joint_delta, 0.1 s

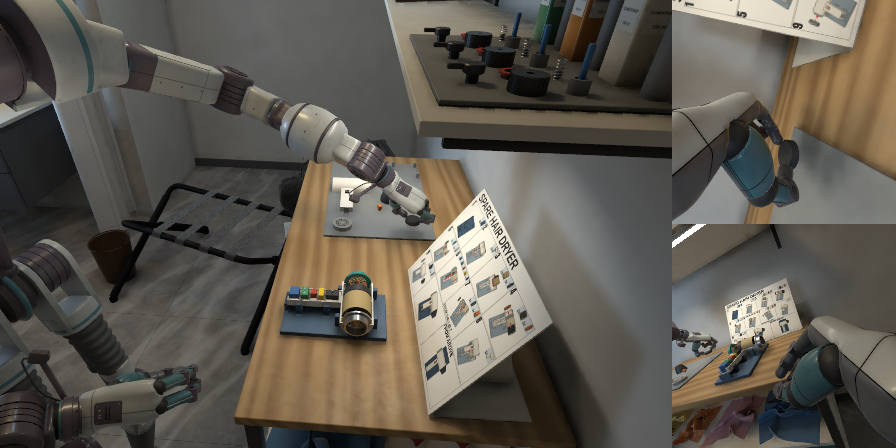R joints -4 43 -38 123 22 -9 60, 383 3 67, 8 86 -50, 97 5 25, 6, tips 22 45 153, 30 71 155, 6 71 154. L joints 23 68 -31 84 28 -35 10, 650 722 57, 13 54 -83, -98 19 -3, 21, tips 24 -28 133, 25 -85 135, 9 -54 86. Torso joints 560. Base. Camera 817 -338 728, -31 77 -56, 92 38 2

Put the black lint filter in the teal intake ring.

R500500500500500500500501t500501499i500500500m500500500 L499501500501500500501498t500499499i500502499m500500500 B500500500
